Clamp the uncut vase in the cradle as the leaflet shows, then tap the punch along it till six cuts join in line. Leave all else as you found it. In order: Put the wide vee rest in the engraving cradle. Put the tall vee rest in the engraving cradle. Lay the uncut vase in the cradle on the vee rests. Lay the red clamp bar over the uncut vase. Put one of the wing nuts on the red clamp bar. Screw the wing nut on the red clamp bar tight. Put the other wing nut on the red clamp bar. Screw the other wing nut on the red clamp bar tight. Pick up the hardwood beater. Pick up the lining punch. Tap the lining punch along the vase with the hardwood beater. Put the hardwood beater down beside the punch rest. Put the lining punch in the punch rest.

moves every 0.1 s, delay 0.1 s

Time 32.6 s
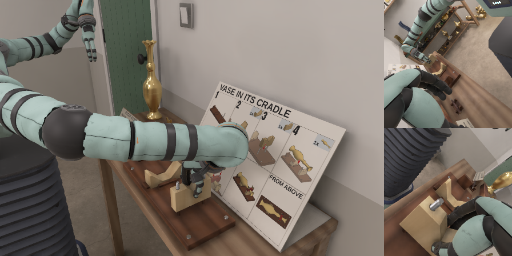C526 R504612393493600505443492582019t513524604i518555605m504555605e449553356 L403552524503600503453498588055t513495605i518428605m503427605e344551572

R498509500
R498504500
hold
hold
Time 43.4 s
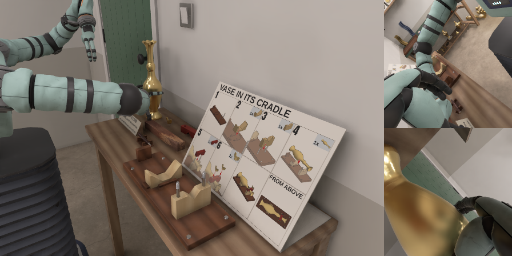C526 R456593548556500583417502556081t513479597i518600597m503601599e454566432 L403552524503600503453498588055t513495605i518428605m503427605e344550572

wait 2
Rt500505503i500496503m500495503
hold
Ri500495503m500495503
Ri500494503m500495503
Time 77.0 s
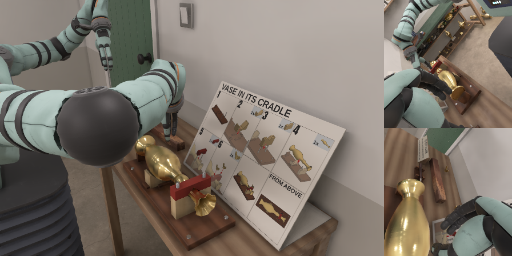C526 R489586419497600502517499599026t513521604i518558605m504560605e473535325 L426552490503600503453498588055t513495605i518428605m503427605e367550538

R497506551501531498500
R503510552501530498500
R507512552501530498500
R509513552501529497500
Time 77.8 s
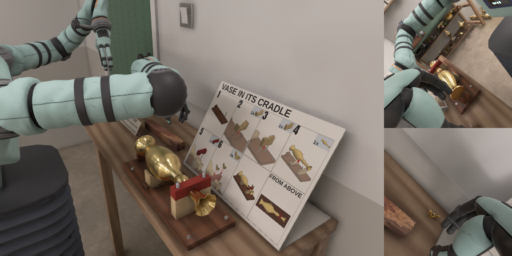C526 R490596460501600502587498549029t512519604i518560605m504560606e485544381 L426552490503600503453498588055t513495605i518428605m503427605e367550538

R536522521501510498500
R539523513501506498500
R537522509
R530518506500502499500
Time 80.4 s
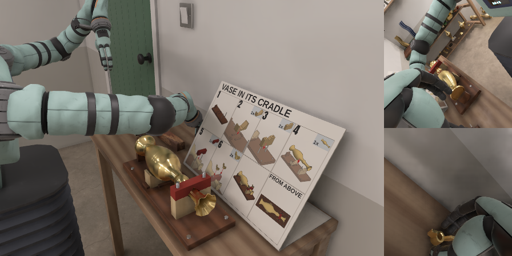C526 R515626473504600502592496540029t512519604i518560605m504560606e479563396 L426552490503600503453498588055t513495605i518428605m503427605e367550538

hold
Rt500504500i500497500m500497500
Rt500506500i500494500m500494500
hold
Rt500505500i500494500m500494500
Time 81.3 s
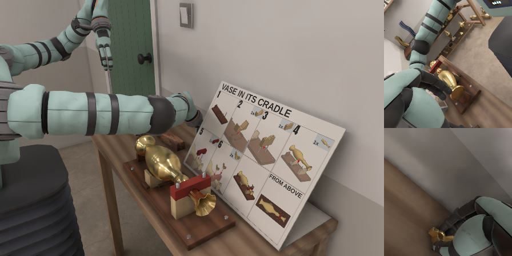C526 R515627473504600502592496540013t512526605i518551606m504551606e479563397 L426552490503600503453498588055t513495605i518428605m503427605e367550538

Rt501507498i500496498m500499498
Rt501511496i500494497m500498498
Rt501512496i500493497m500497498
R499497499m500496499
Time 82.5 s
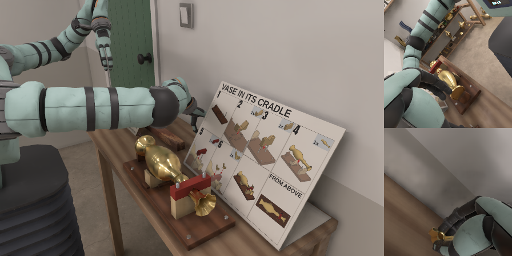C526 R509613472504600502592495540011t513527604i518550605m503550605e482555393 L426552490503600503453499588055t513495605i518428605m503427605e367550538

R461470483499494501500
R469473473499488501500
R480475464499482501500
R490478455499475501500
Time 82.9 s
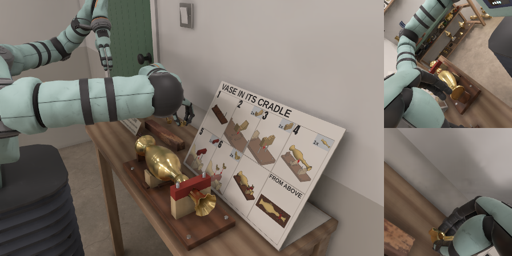C526 R493600465505600503587495549010t513527604i518550605m503550605e485546384 L426552490503600503453499588055t513495605i518428605m503427605e367550538

R498481448499470501500
R501482444499468501500
R500483444500467501500
R499482444500467501500
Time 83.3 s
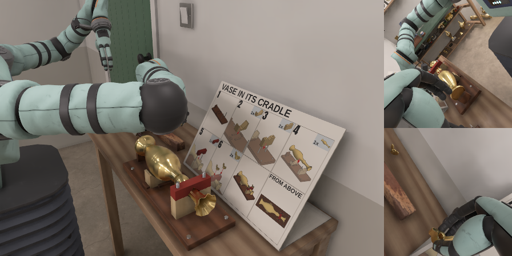C526 R493592445503600504559495580010t513527604i518550605m503550605e486542355 L426552490503600503453499588055t513495605i518428605m503427605e367550538

R500481445499467501500
R504484448499467501500
R510489451499467501500
R518497453500468501500
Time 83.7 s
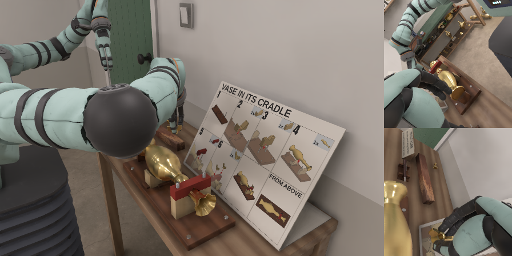C526 R494585423501600504513496599010t513527604i518550605m503550605e475536328 L426552490503600503453499588055t513495605i518428605m503427605e367550538

R525504456500469501500
R529509460500471501500
R530514466500473501500
R525516474500479500500
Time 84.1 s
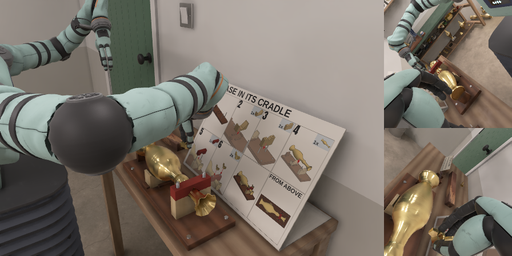C526 R504586406499600504467496594010t513527604i518550605m503550605e471537321 L426552490503600503453498588055t513495605i518428605m503427605e367550538

R517515481499486500500
R508511489499492500500
R502507495
R500503498
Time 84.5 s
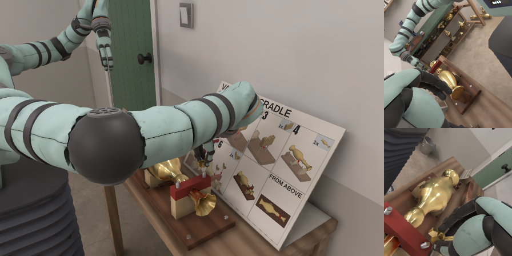C526 R512593398497600504446495584010t513527604i518550605m503550605e474542324 L427552490503600503453498588055t513495605i518428605m503427605e367550538

hold
hold
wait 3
R498498501
hold
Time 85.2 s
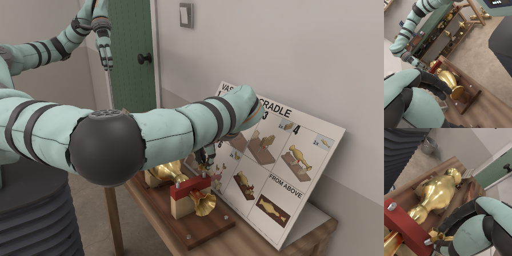C526 R512594398497600503445495584010t513527604i518550605m503550605e474543324 L426552490503600503453498588055t513495605i518428605m503427605e367550538

hold
hold
R498501501
R498504501
R498504500
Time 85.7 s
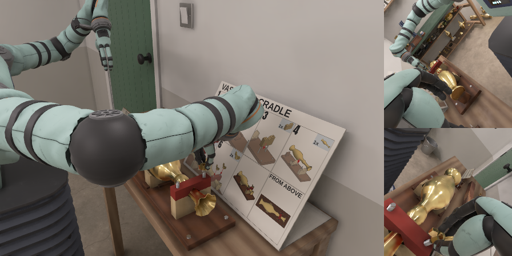C526 R512595398497600503445495584010t513527604i518550605m503550605e474543324 L426552490503600503453498588055t513495605i518428605m503427605e367550538

R499502500
hold
R499499500
R498499501
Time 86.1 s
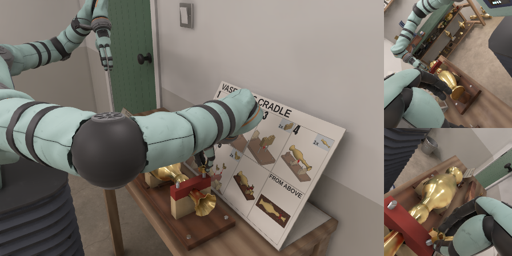C526 R512596399497600503445495584010t513527604i518550605m503550605e474544324 L426552490503600503453498588055t513495605i518428605m503427605e367550538

hold
R498499499
R498500498
R499500498
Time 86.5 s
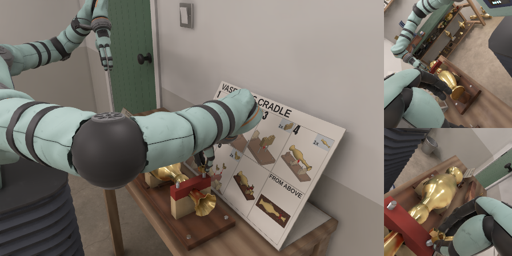C526 R512597399497600503445495584010t512527604i518550605m503550605e474544324 L426552490503600503453498588055t513495605i518428605m503427605e367550538

R500500499
R500501500
R500503500
R500504500
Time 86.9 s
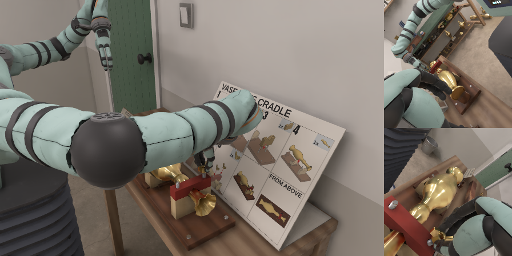C526 R512597399497600503445495584010t512527604i518550605m503550605e474544324 L426552490503600503453498588055t513495605i518428605m503427605e367550538

R500505499t502510497i499492497
R500506499
R500506499
hold
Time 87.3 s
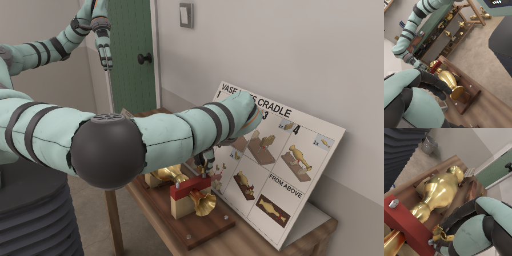C526 R512598399497600503445496584011t512527604i518551605m503550605e474544325 L426552490503600503453498588055t513495605i518428605m503427605e367550537

hold
hold
hold
R500501499
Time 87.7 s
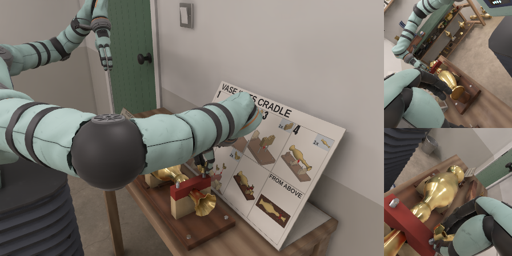C526 R512598399497600503445496584012t513527604i518551605m503551605e474545325 L426552490503600503453498588055t513495605i518428605m503427605e367551538

R500498499
R500495499
R499492498
R499490499
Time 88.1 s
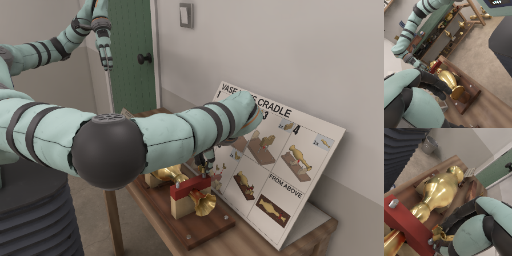C526 R512597398497600503445496584011t513527604i518551605m503550605e474544325 L426552490503600503453498588055t513495605i518428605m503427605e367550538

R498491500
hold
hold
R499498500
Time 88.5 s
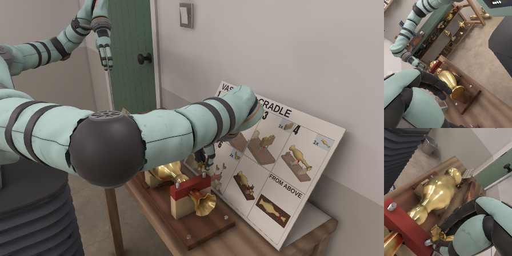C526 R512595398497600503445496584011t513526604i518550605m503549605e474543324 L426552490503600503453498588055t513495605i518428605m503427605e367550538

hold
R499499500
R499501500
R498504500
R498504500e502499503
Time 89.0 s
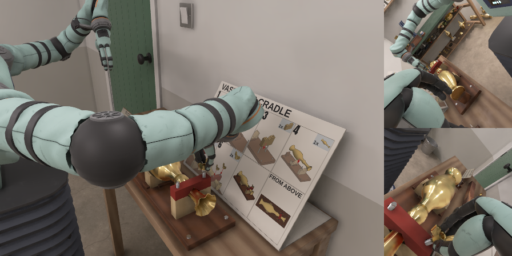C526 R512595398497600504445495584011t513526604i518550605m503549605e474543324 L426552490503600503453498588055t513495605i518428605m503427605e367550538

R499502500e502499503
hold
R499500501
hold
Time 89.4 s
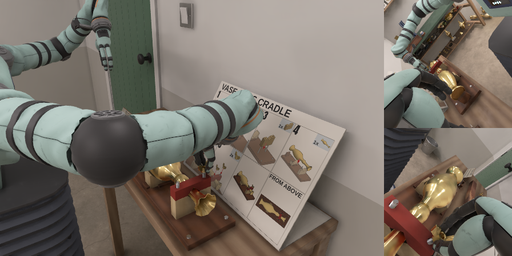C526 R512597398497600503445495584011t513526604i518550605m503549605e474543324 L426552490503600503453498588055t513495605i518428605m503427605e367551538

R497499500t500512497i499492498m501498500
R497499499
R498499498
R499499498
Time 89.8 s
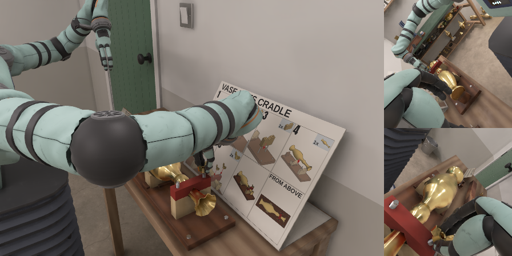C526 R512597398497600503445495584011t512527604i517550605m504550606e474543324 L426552490503600503453498588055t513495605i518428605m503427605e367550538

R500500499
R500501500
R499501501
R498502501
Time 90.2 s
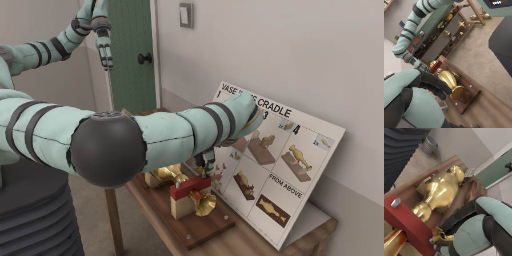C526 R512598398497600503445495584011t512527604i517550605m504550606e474543324 L426552490503600503453498588055t513495605i518428605m503427605e367550538

R499504501
R499504501
R498502501
R498501501
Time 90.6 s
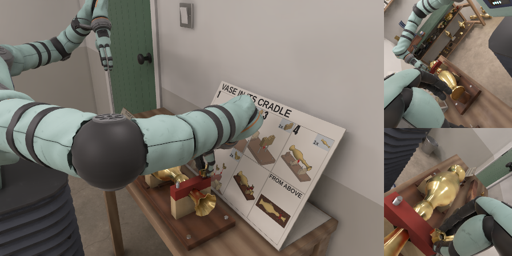C526 R512599398497600503445495584011t512526605i517549605m504550606e474544325 L427552490502600503453498588055t513495605i518428605m503427605e367551538

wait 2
Rt501507498i500497499m500499499
Rt500501500i500501500m500501500
Rt500499500
Rt500499500i500502500m500502500
Rt500499500i500503500m500503500
Rt500498499i500503500m500504500
Rt501493499i500509500m500509500
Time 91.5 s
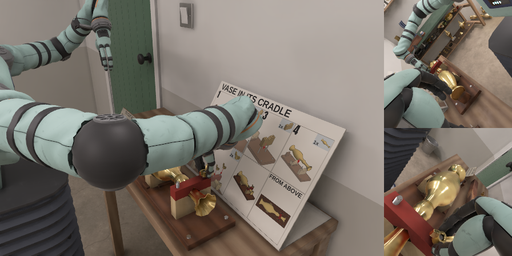C526 R512600398497600503445495584016t512522605i517550605m504551605e474544325 L426552490503600503453498588055t513495605i518428605m503427605e367550538

Rt501487499i500514500m500514500
Rt501484500i500518500m499517500
Rt500483500i500519500m499518500
Rt500486500i501517500m499516500
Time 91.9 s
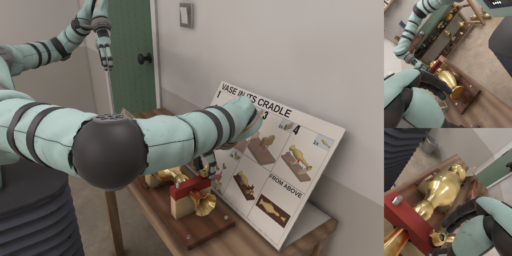C526 R512600398497600503445495584040t512512604i517564605m504565605e474544325 L426552490503600503453498588055t513495605i518428605m503427605e367550538

hold
hold
hold
R492495503502499501500
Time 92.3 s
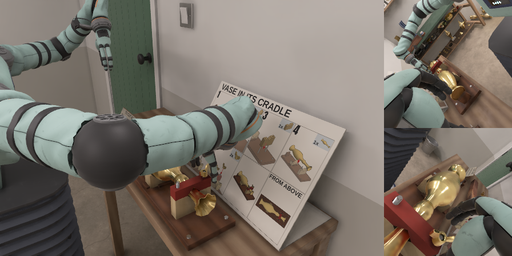C526 R512600398497600503445495584069t512498604i518580605m503580605e474544325 L426552490503600503453498588055t513495605i518428605m503427605e367550538

R481489509507499504500
R476489512508499505500
R479493511
R485497512
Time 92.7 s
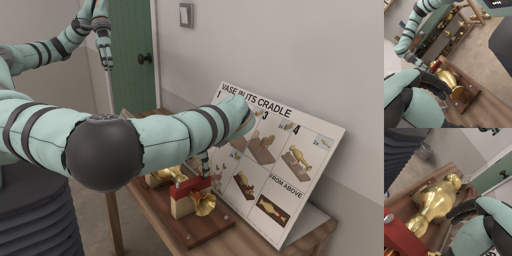C526 R506597402493599511445487582071t512497604i518581605m503580605e473543323 L426552490503600503453498588055t513495605i518428605m503427605e367550538

R490498516t502504501
R495499518
R501499517t501506501
R507498514t499507501
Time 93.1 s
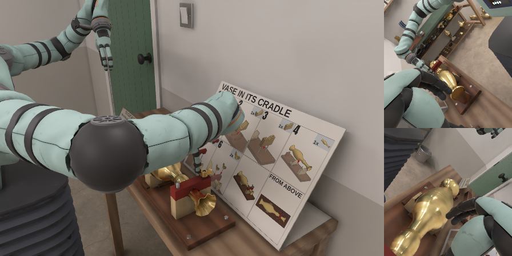C526 R502597408492599511445486582074t514494604i518581605m503580605e474545324 L426552490503600503453498588055t513495605i518428605m503427605e367550538

R512499510t498506501
R515499503t497504501
R516498497t496501500
R513498491t497498500
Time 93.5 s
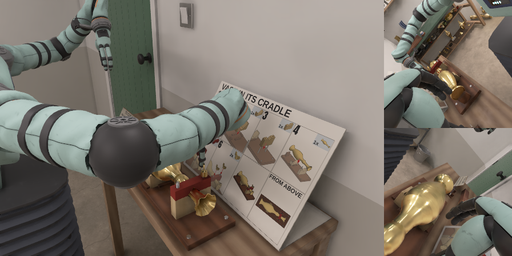C526 R507597412491599511445486582065t515503605i518581605m503580605e477547330 L426552490503600503453498588055t513495605i518428605m503427605e367550538

R509499486t498497499
R503499484t500496499
R497498484
R491498486t501498500
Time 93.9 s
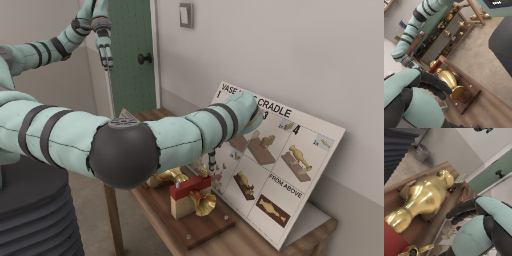C526 R511597407492599512445486582068t511500605i518581605m503580605e477547328 L426552490503600503453498588055t513495605i518428605m503427605e367550538

R486499488t501499500
R483499494
R482499501e496493495
R483498507
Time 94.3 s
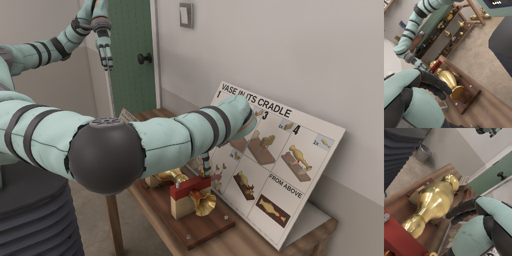C526 R506597402492599512445486582071t510497604i518581605m503580605e473545323 L426552490503600503453498588055t513495605i518428605m503427605e367550538

R486497512t505503501
R491498516t505505501
R497498518t503506501
R504499516t501507501
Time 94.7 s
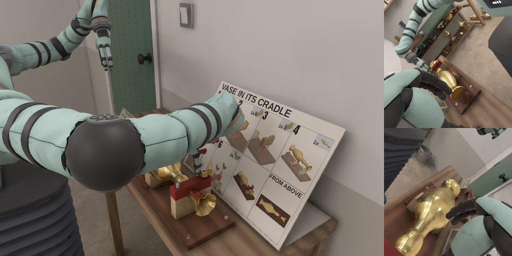C526 R501597406492599511445486582074t514494604i518581605m503580605e473544323 L426552490503600503453498588055t513495605i518428605m503427605e367550538

R510499513t499506501
R514499507t497505501
R515499501
R514499495t495500500
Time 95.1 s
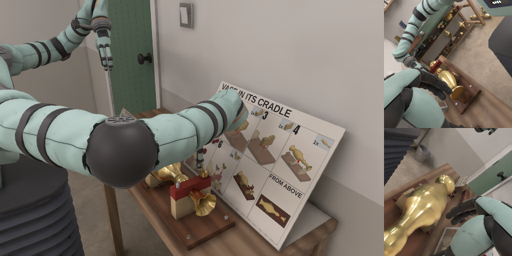C526 R505597412491599511445486582067t517501605i518581605m503580605e477547329 L426552490503600503453498588055t513495605i518428605m503427605e367550538

R512499490
R508499486t496496499
R502499483t497495499
R495499484t497494499
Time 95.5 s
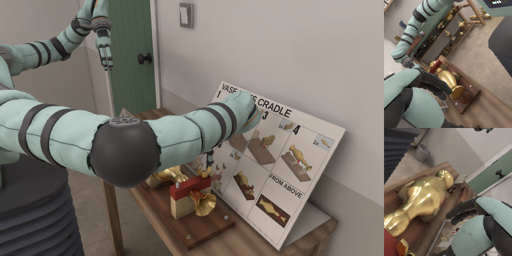C526 R511597408492599512445486582064t513504605i518581605m503580605e477547329 L426552490503600503453498588055t513495605i518428605m503427605e367550538

R489498486t499493499
R485498490t501493499
R483498495t504494499
R482498502t506496500
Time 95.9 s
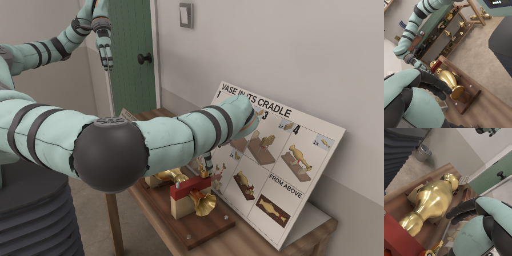C526 R507597403492599512445486582070t507498604i518581605m503580605e474545324 L427552490502600503453498588055t513495605i518428605m503427605e367550538

R483499508t508499501
R487499514t508502501
R493499518t507505502
R499499519t504508502
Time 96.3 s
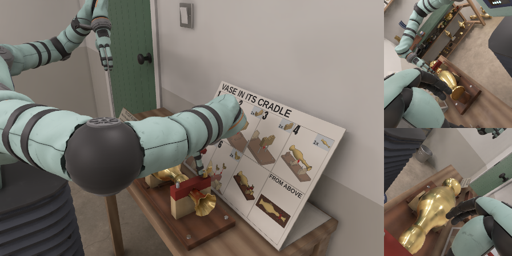C526 R502598405492599511445486582078t512490603i518581605m503580605e473545323 L426552490503600503453498588055t513495605i518428605m503427605e367550538

R505499516t501509502
R510499512t498509501e509504515
R514498506t497507501
R515497499t495504500
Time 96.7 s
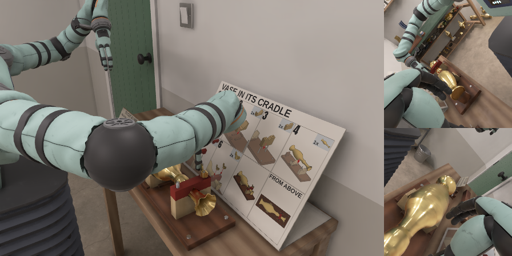C526 R504598412492599511445486582070t518498605i518581605m503580605e477547328 L426552490503600503453498588055t513495605i518428605m503427605e367550538

R514498493t495500500
R510498487t495498499
R505498483t496496499
R499498483t498494499
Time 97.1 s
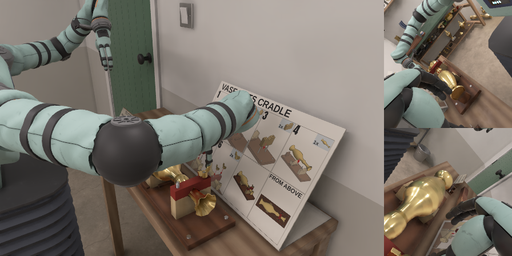C526 R510597410492599512445486582064t513504605i518581605m503580605e477548330 L426552490503600503453498588055t513495605i518428605m503427605e367550538

R493498484t499493499
R488498487t501493499
R484498493t503493499
R482499499t505494500
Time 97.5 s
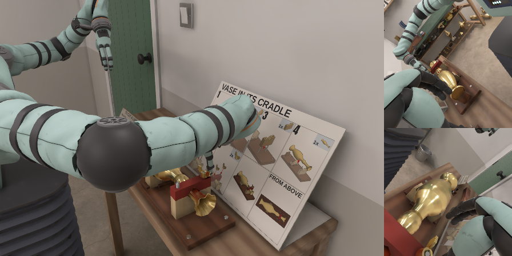C526 R509597403492599512445486582068t508500604i518581605m503580605e474545325 L426552490503600503453498588055t513495605i518428605m503427605e367550538

R483499505t507497500
R485499511t508500501
R489499515t508504502
R494499518t506506502
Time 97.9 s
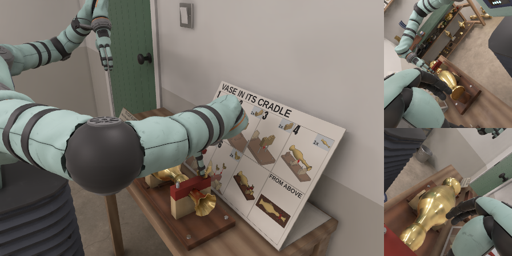C526 R503598404492599511444486582077t511491603i518581605m503580605e473544323 L427552490502600503453498588055t513495605i518428605m503427605e367550538

R501499518t502508502
R507499515t500509501
R512498510t497508501
R515498503t496506500
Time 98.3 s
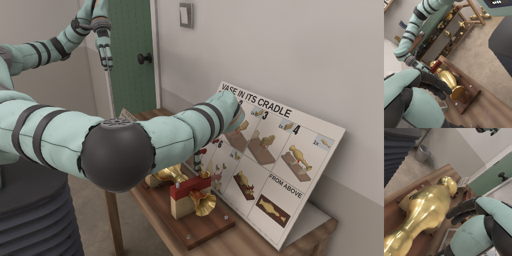C526 R503598411492599511445486582072t518496605i518581605m503580605e476547327 L426552490503600503453498588055t513495605i518428605m503427605e367550538

R515499496t495502500
R513499491t495499499
R509499486t495497499
R503499483t496495499e497496494
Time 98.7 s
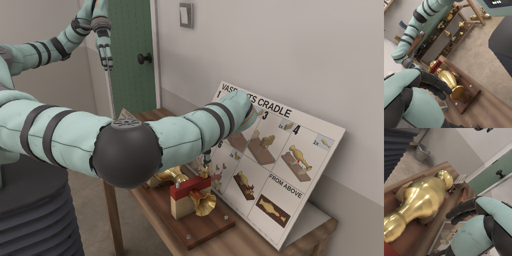C526 R510598411492599512445486582064t515504605i518581605m503580605e478549330 L426552490503600503453498588055t513495605i518428605m503427605e367550538

R497499482t497494499e495493491
R491499484t499493500
R486499488t501493500
R484499494t503494500
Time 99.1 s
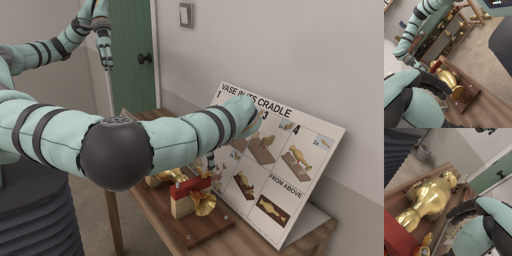C526 R509598404492599512445486582067t508501604i518581605m503580605e475546326 L426552490503600503453498588055t513495605i518428605m503427605e367550538

R483499501t506495500
R488498503t507498500
R498497499t508502501
R505493498t507504501
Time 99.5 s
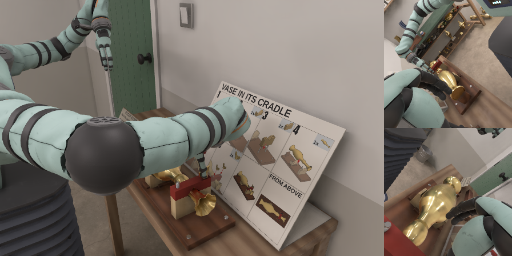C526 R504598403492599511444486582076t509492603i518581605m503580605e473544322 L427552490502600503453498588055t513495605i518428605m503427605e367550538

R508486500t504504501
R508481501t499503500
R506478501
R504482500
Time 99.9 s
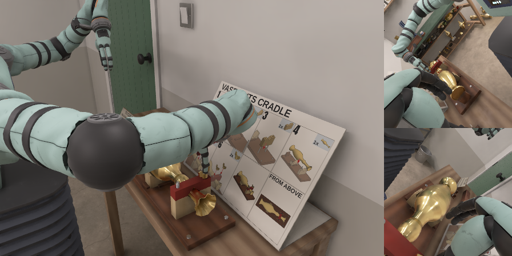C526 R507593402492599512445486582072t515496604i518581605m503580605e473543324 L426552490503600503453498588055t513495605i518428605m503427605e367550538

R503490499t499501500
R502495499
hold
hold
